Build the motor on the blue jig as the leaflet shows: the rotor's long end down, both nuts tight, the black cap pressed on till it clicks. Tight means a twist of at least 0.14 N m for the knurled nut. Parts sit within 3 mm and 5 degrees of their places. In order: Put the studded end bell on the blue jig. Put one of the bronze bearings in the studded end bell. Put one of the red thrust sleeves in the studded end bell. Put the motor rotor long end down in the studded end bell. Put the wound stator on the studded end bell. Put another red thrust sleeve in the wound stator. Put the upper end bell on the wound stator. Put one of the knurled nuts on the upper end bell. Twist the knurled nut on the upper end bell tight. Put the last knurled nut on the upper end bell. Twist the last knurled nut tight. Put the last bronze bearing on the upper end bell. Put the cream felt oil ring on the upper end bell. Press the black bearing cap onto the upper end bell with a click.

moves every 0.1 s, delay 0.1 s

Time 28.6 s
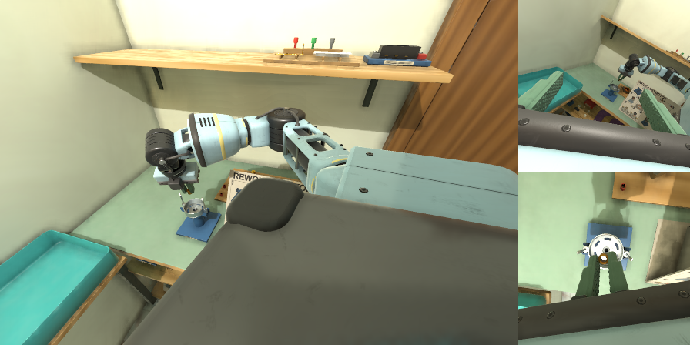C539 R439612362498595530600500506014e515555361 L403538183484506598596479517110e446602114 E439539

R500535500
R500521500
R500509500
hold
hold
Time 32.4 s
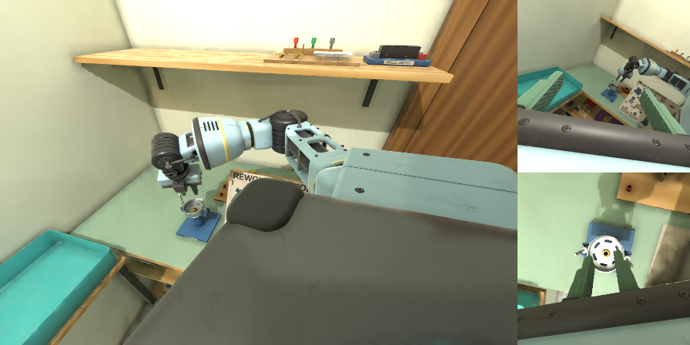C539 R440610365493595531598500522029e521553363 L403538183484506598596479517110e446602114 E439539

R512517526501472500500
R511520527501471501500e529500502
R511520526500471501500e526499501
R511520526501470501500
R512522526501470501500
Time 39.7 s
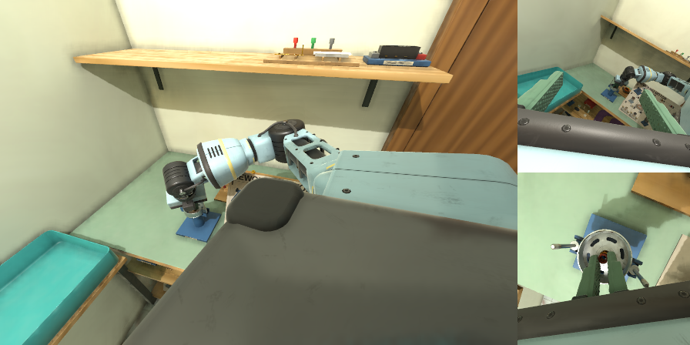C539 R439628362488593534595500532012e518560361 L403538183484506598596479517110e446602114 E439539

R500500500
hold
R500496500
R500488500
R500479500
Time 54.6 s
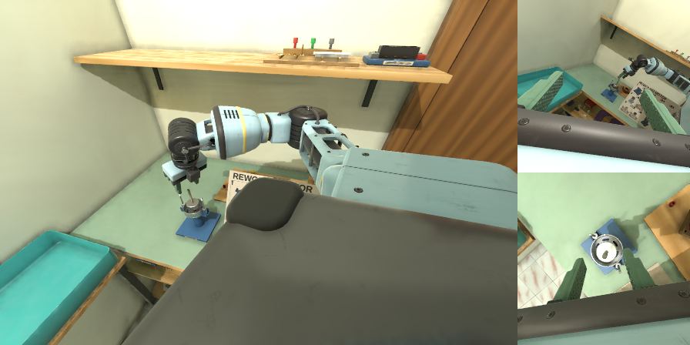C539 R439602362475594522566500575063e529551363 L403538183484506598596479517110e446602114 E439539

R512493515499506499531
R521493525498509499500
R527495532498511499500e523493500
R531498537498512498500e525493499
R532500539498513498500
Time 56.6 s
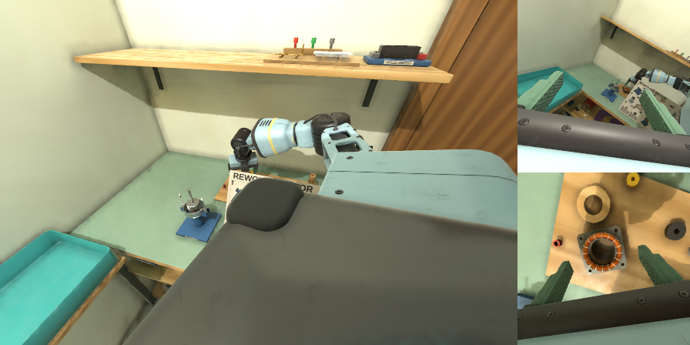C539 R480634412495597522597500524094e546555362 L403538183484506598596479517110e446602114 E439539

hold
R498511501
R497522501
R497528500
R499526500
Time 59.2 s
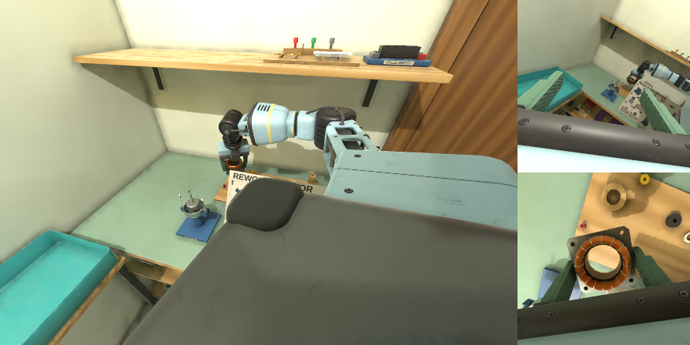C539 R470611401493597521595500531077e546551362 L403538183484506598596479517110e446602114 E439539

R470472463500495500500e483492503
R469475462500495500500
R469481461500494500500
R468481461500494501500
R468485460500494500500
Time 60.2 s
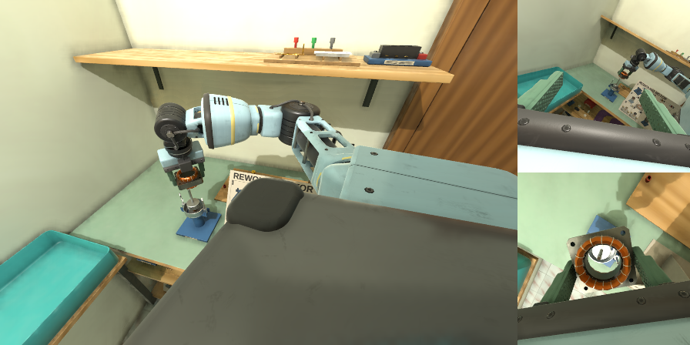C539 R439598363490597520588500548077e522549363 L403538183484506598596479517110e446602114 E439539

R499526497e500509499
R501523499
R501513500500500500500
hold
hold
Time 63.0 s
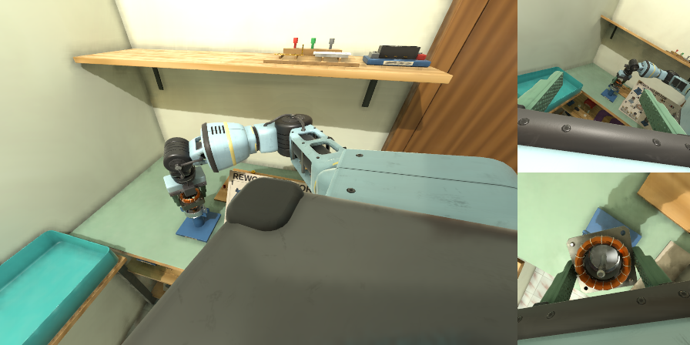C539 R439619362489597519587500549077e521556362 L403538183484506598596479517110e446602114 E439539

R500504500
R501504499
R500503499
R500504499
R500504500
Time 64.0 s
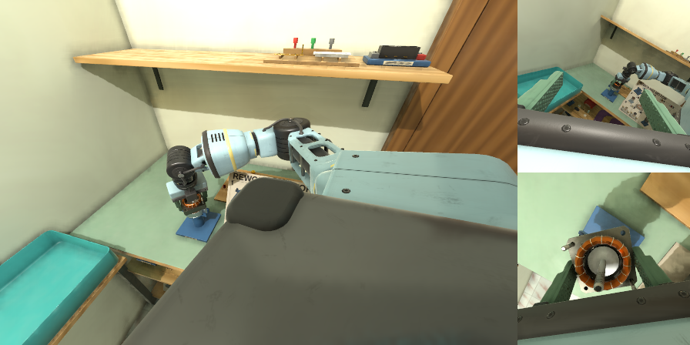C539 R439625362489597519587500549077e521559362 L403538183484506598596479517110e446602114 E439539

R500503500
R500505500
R500507500
R501509500
R500499501500500500500
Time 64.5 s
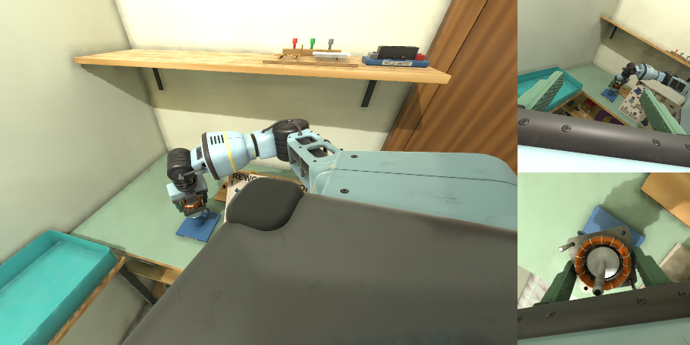C539 R438626363489597520587500549077e520560362 L403538183484506598596479517110e446602114 E439539

R500499500
hold
hold
hold
L500500500
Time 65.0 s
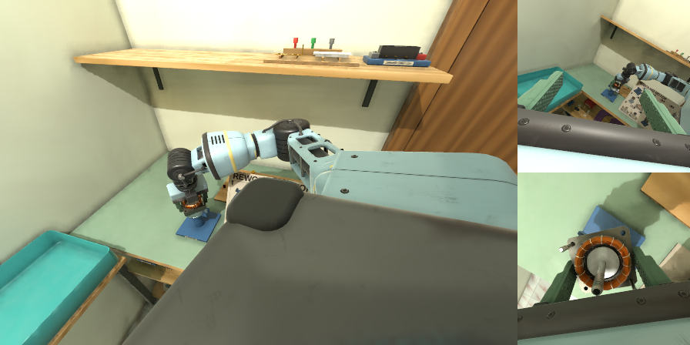C539 R439626363489597520587500549077e520559362 L403538183484506598596479517110e446602114 E439539

R500501500499500500514
R501501499499500500512
hold
R500500500
hold
R500492500
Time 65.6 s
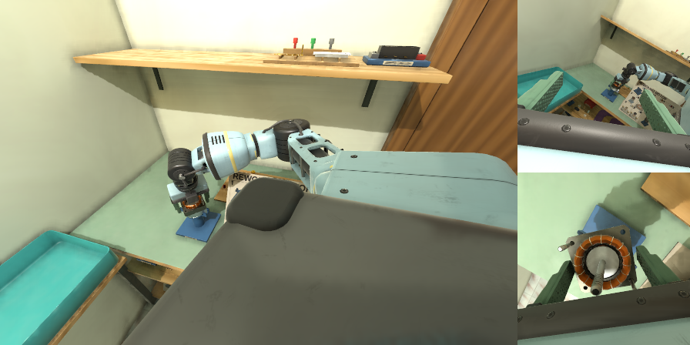C539 R439626363488597519587501549089e521559362 L403538183484506598596479517110e446602114 E439539

R500482500
R500470500
R500461500
R500457500
R500461500
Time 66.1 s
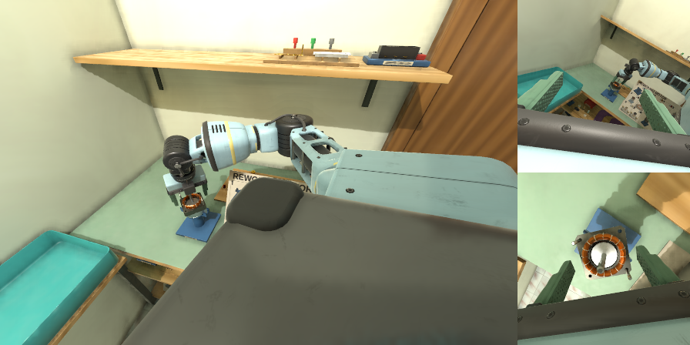C539 R439612363488597520587501549089e522554363 L403538183484506598596479517110e446602114 E439539

R500474500
R500489500
hold
hold
R501490502501498500460
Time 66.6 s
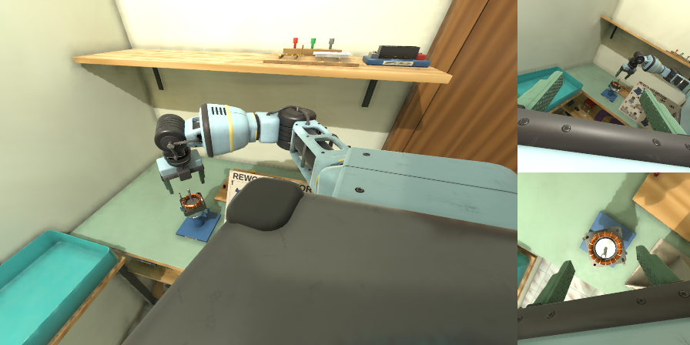C539 R439603363489597519587501549089e522552363 L403538183484506598596479517110e446602114 E439539

R502482505501496500460
R503483510501495501460
R505491515501493501460
R507500523501491501472e515496501
R510510530502489501500
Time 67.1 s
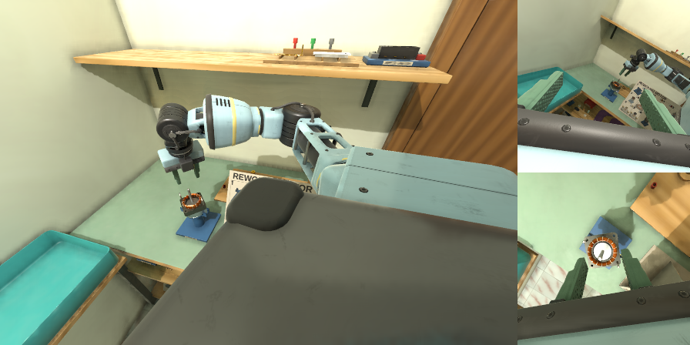C539 R440596368486597520582500557034e526549363 L403538183484506598596479517110e446602114 E439539

R512521534502486502500
R513531537502484502500
R512534538503485503500
R512534536503485503500
R512534534502485502500
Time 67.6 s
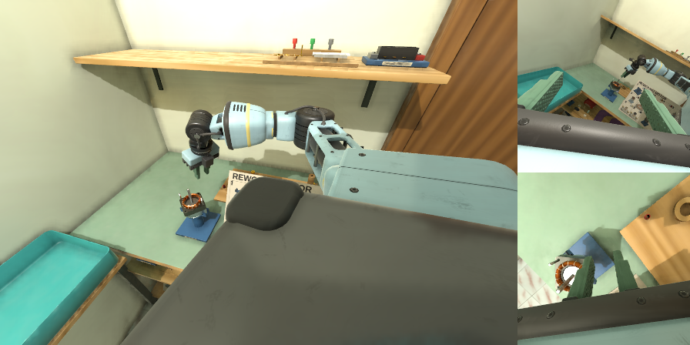C539 R446611387477595519564500577028e536553363 L403538183484506598596479517110e446602114 E439539

R512534534502486502500
R511535533502486503500
R512536533501486503500
R511534532501487503500
R510530530502487503500
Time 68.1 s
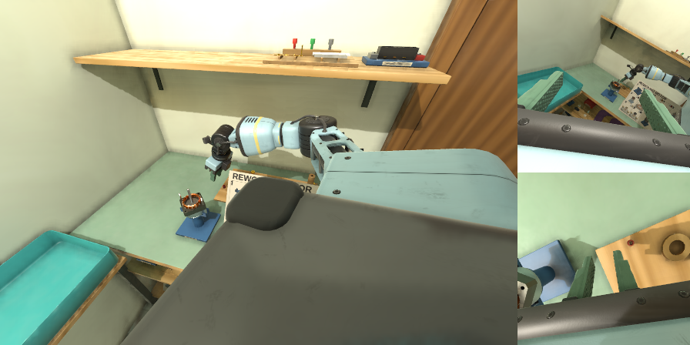C539 R453630405469594514542501591028e536560363 L403538183484506598596479517110e446602114 E439539

R508524524502489502500
R505518517501491502500
R503510509
hold
R500500500500499500500
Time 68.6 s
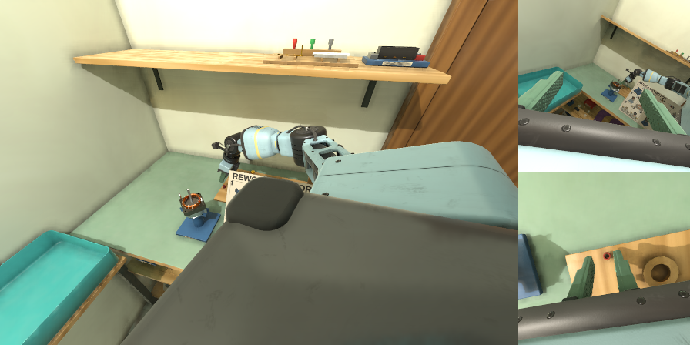C539 R456639414464593510528500596028e533564362 L403538183484506598596479517110e446602114 E439539

hold
hold
R500510500
R501520500
R500524499
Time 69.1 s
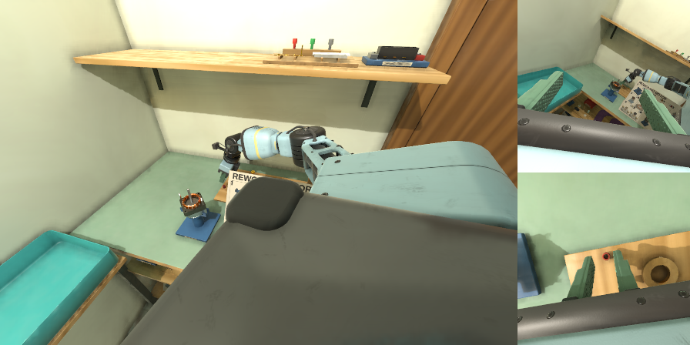C539 R456642414464593510527500596028e531567361 L403538183484506598596479517110e446602114 E439539

R500522500
R500518500
R500513500
R499506500
hold
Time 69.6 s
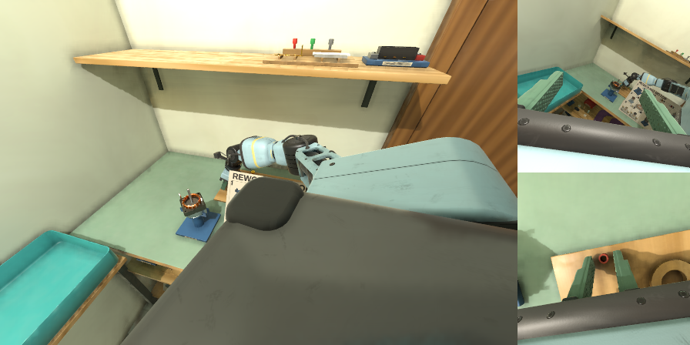C539 R456652414463593510527501596028e528571360 L403538183484506598596479517110e446602114 E439539

hold
R501500500500500500478
hold
hold
hold
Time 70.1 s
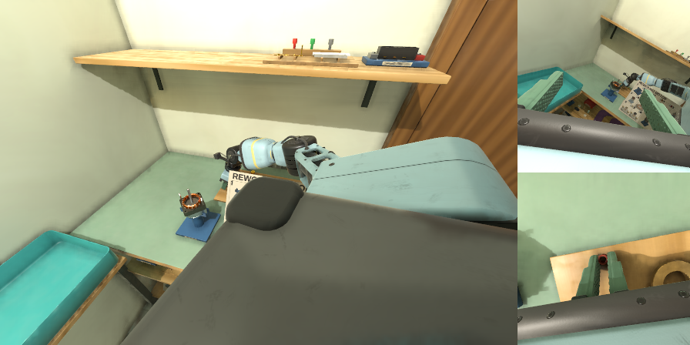C539 R456652414463593510527501596012e528571360 L403538183484506598596479517110e446602114 E439539

R500498500
R500488500e504490504
R500477500
R498469496500501500500
R496465490500502500500
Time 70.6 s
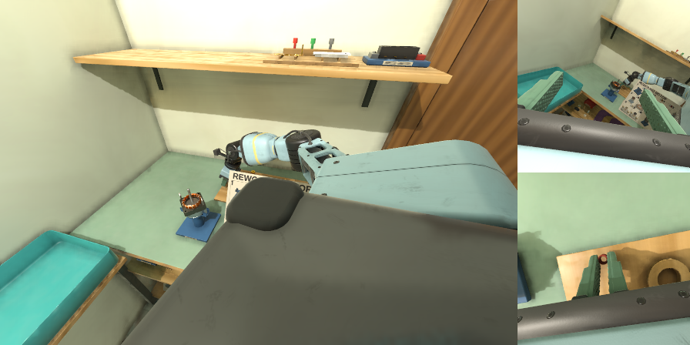C539 R456643414463592510527500596012e532565361 L403538183484506598596479517110e446602114 E439539

R494463481500502500500
R491462473500502500500
R489463468500503500500
R488464465499504500500
R487466464499504499500
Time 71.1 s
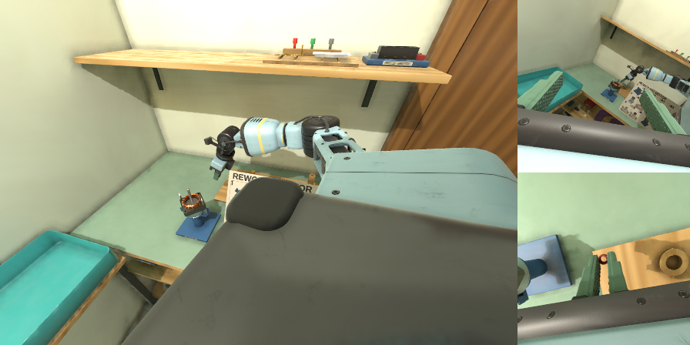C539 R451623399464592513533500594012e541556363 L403538183484506598596479517110e446602114 E439539

R486467464500503499500
R486468463500503500500
R486469462499504500500
R486471460499504500500
R486474460500504500500
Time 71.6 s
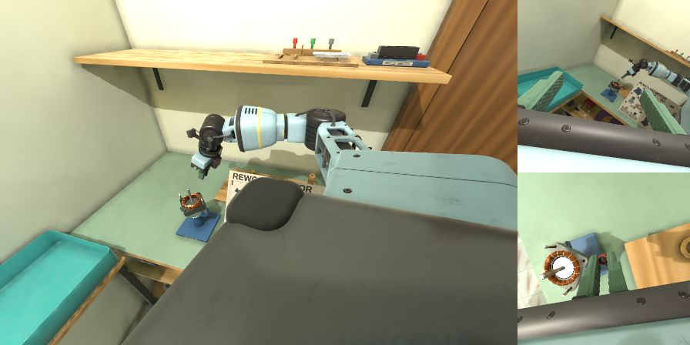C539 R444606379465593515539500592012e540552363 L403538183484506598596479517110e446602114 E439539

R487479461500504500500e487493501
R488486464500503500500
R491496475500502500500
R495505486499502500500
R498505494
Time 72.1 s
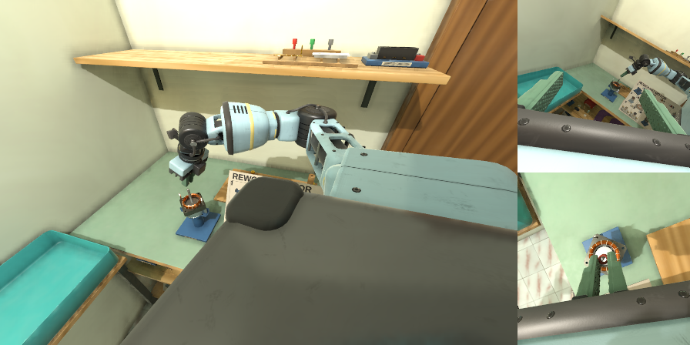C539 R438601363466593517545500590012e534551364 L403539183484506598596479517110e446602114 E439539

R499502498
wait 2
R500501500
R501504500
R501506500
R501506500
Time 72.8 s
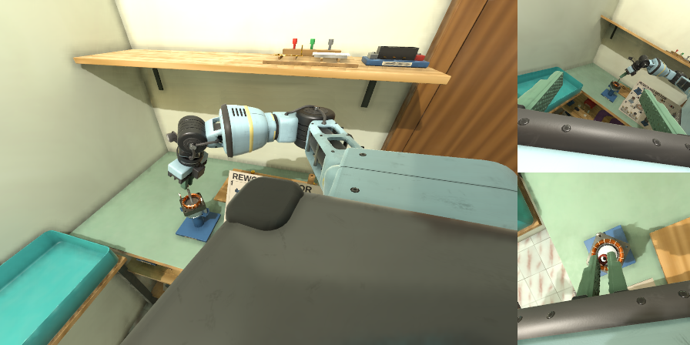C539 R438602363466593517545500589012e534552364 L403538183484506598596479517110e446602114 E439539

R500505500
R500506500
R500506500
R500506500
R500505500
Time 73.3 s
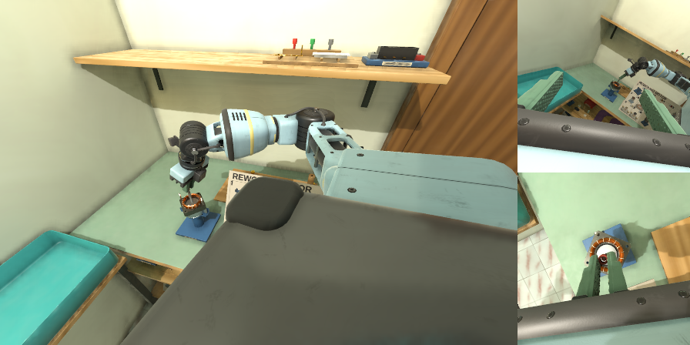C539 R438606363466593517545500589012e534553364 L403538183484506598596479517110e446602114 E439539

R500505500
R499503500
hold
R500500500
hold
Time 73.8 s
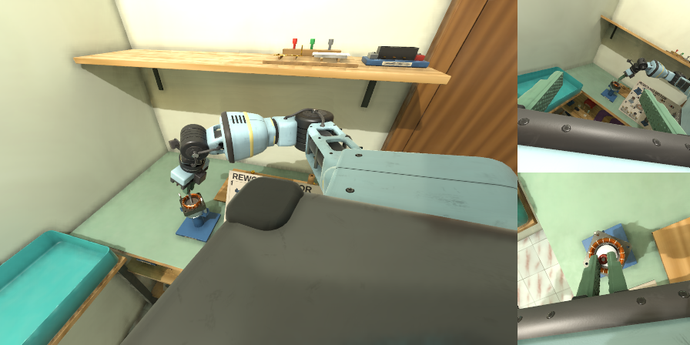C539 R438607363466593517545500589012e534553363 L403538183484506598596479517110e446602114 E439539

R500501500
R500507500
R500514500
R500518500
R501520500
R501520500
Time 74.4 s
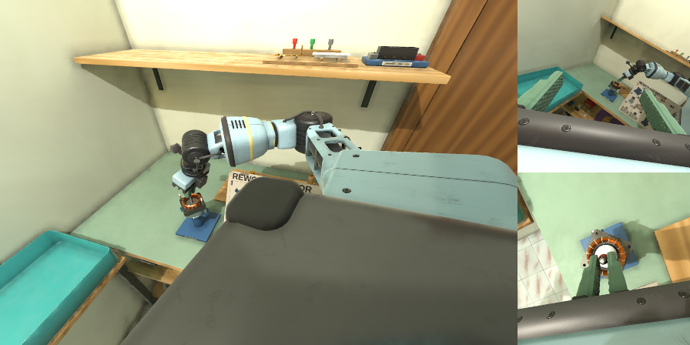C539 R438613363466593517545501589012e533556363 L403538183484506598596479517110e446602114 E439539

R500517500
R500513500
R500509500
R500505500
hold
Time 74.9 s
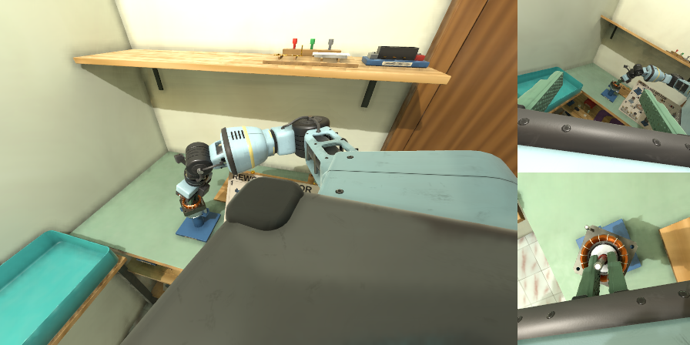C539 R438621363466593517545501589012e533558363 L403538183484506598596479517110e446602114 E439539

hold
R500501500500500499515
R500501500500500499508
hold
hold
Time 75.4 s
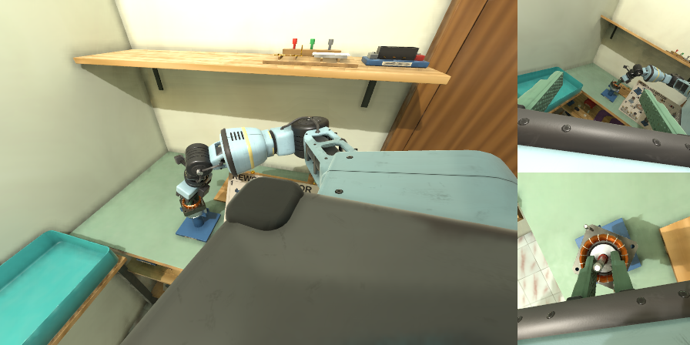C539 R438621363467593517545500589020e533558363 L403538183484506598596479517110e446602114 E439539

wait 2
R500496500
R500488500
R500479500
R500472500e502488502
R500468500e501486502
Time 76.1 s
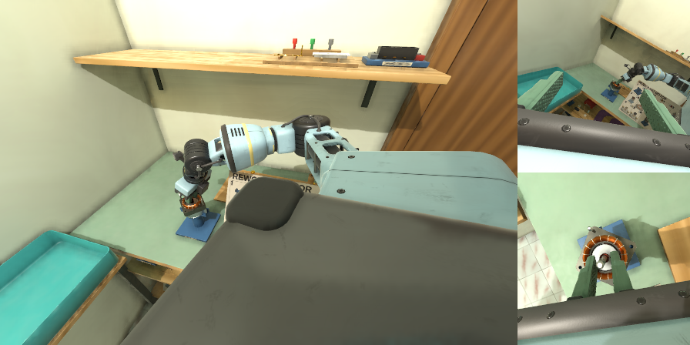C539 R438615363466593517545500589020e533555363 L403538183484506598596479517110e446602114 E439539

R500468500500500500500
R499475500
R499488500
hold
hold
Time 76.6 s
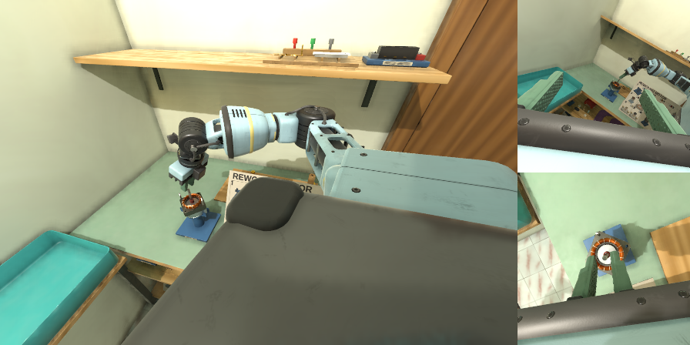C539 R438602363466593517545500589020e534551364 L403538183484506598596479517110e446602114 E439539

hold
R504490501500504500540
R509481502500509499540
R520475504499514499540
R532476506499518498540
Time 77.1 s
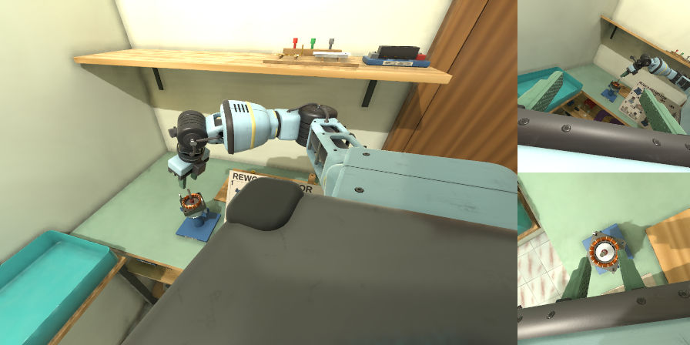C539 R443596363469593520555500583053e536549364 L403538183484506598596479517110e446602114 E439539

R542478509498522498537
R549482510498525498500
R552486510498526498500
R553488510497527497500
R553491510497528497500
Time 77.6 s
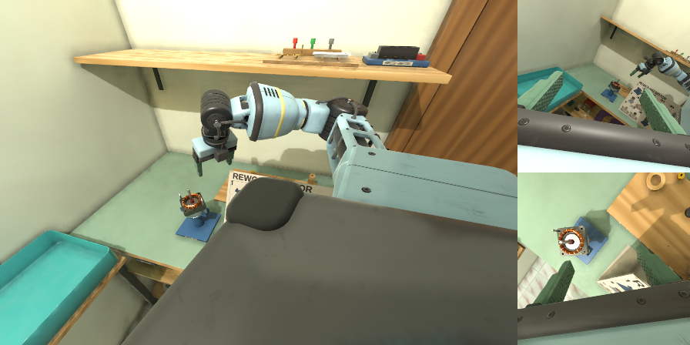C539 R468586368483595527586500551090e553546361 L403538183484506598596479517110e446602114 E439539

R554494510497528498500
R554497510497529499500
R554498510497529499500
R554501509496529499500
R553504510496528499500e536499480
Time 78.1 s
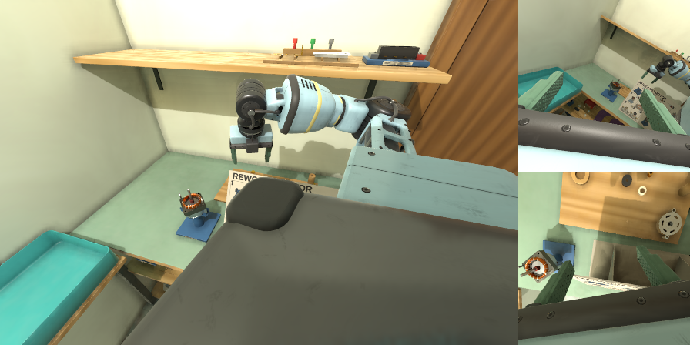C539 R497585374500597526600501499090e574544353 L403538183484506598596479517110e446602114 E439539

R553509511497528500500e533501478
R552512511497527500500
R551517510497525500500
R549522510497524501500
R544528509498522501500
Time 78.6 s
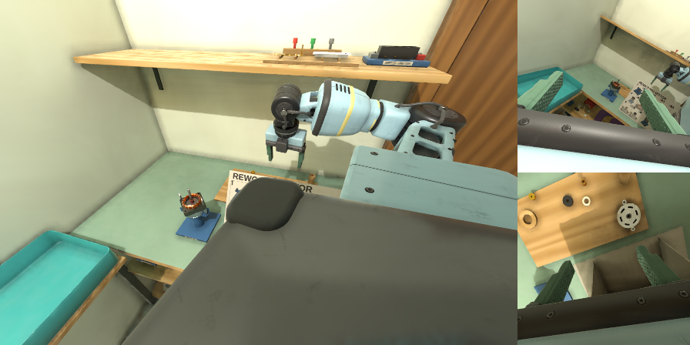C539 R525592379510598518588500452090e591543340 L403538183484506598596479517110e446602114 E439539

R539533508499520501500e518501481
R533540506499517501500e513502485
R527544505499514501500e507501491
R521547503499512500500e504501496
R515547502500509501500e499503501
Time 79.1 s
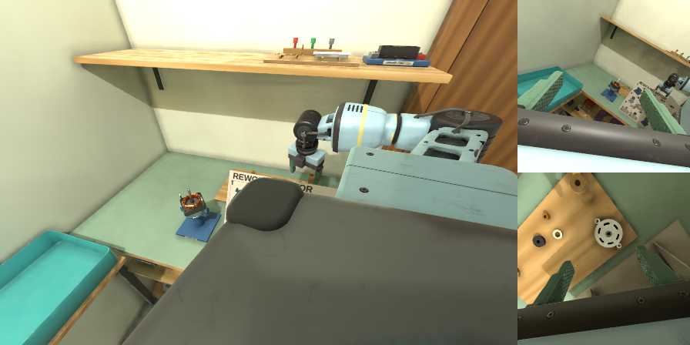C539 R542614382513598512569500428090e597543333 L403538183484506598596479517110e446602114 E439539

R510549502500507501500e495503506
R507547502499506501500e490504511
R504538501500505500500e492503510
R502529500500503500500e492504509
R500515499
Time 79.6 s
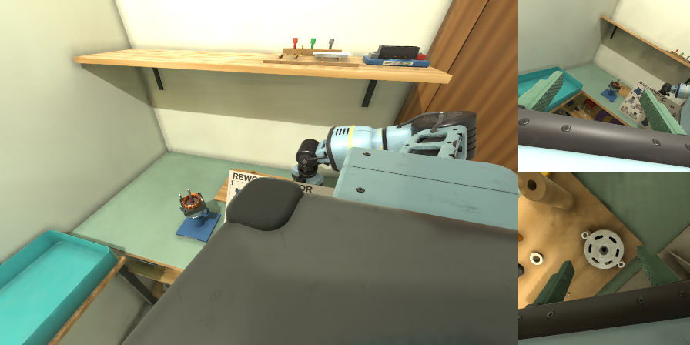C539 R545637383513599510561500421090e593545337 L403538183484506598596479517110e446602114 E439539

hold
R499499500
hold
hold
hold
R498510500500501500500
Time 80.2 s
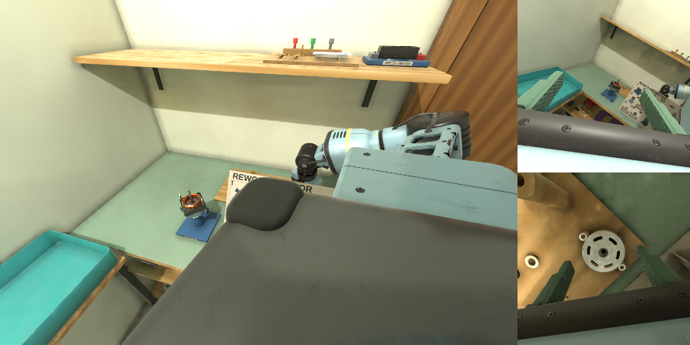C539 R546638383513599510561500421090e593545338 L403538183484506598596479517110e446602114 E439539

R497520500500502500500
R498524500
R499522500
R500518500
R501514500
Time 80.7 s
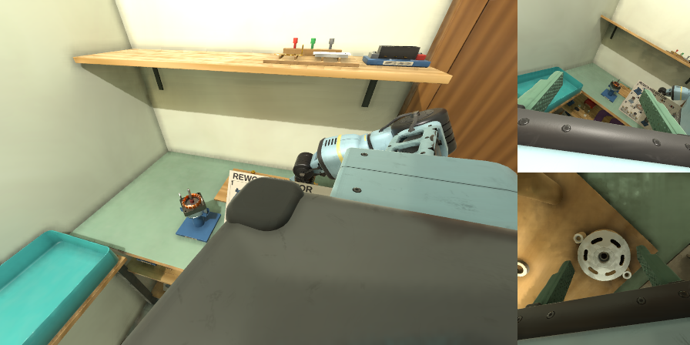C539 R545649383513599509560500420090e587547343 L403538183484506598596479517110e446602114 E439539

R501508500
hold
hold
hold
R500500500500500500473
hold
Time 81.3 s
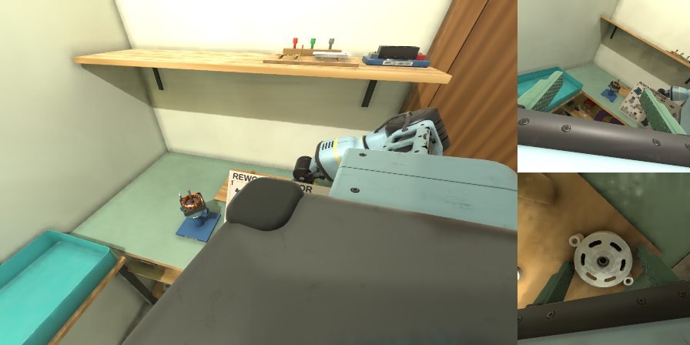C539 R545651383513599509560500420082e586547344 L403538183484506598596479517110e446602114 E439539

hold
hold
R499493500
R500481500
R499472501500498500500e513499488
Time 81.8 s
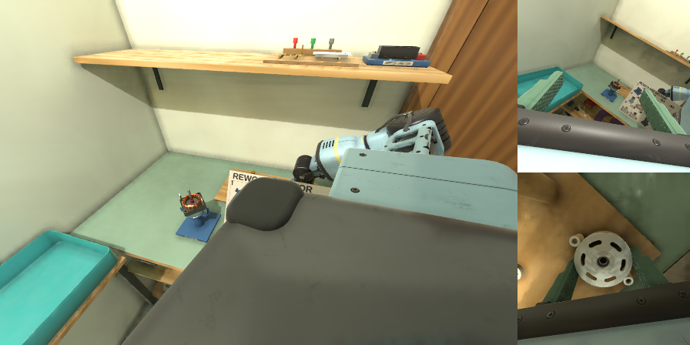C539 R545647383513599509560500420073e588546342 L403538183484506598596479517110e446602114 E439539

R495471504500496500500
R486471511500493500500
R476471517500490500500
R466472521500488500500
R459474520500486500500
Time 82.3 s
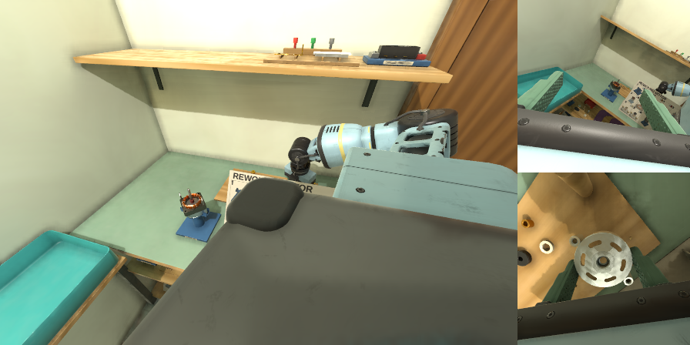C539 R535631389511599511571500430073e587546343 L403538183484506598596479517110e446602114 E439539

R455476518500485500500
R453478515500484500500
R452479511500482500500
R450479508501481500500
R449479504501481500500
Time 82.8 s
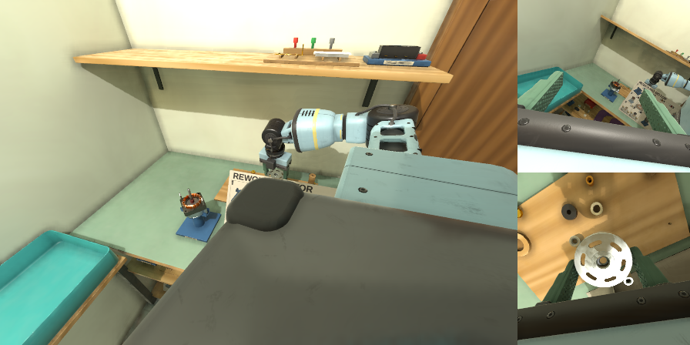C539 R510619396507599514589500455073e572547353 L403538183484506598596479517110e446602114 E439539

R449479501500481500500
R450480497500480500500
R450481493500479501500e467496512
R450482490500479501500
R449483487500480500500
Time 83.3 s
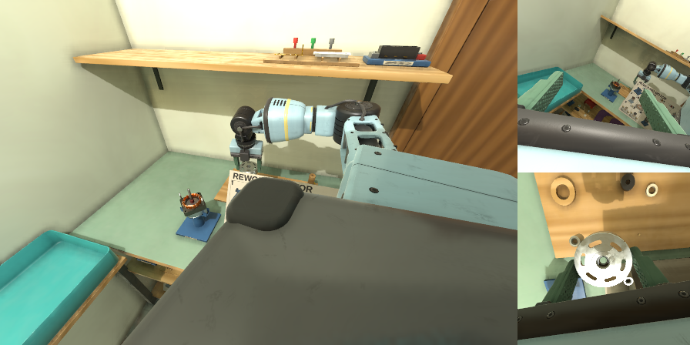C539 R482608395501599516600501492073e554546361 L403538183484506598596479517110e446602114 E439539

R451487482500480500500
R452484479500480501500
R454485475500480500500
R455487472500481500500e465493503
R457490468500482500500e467492501
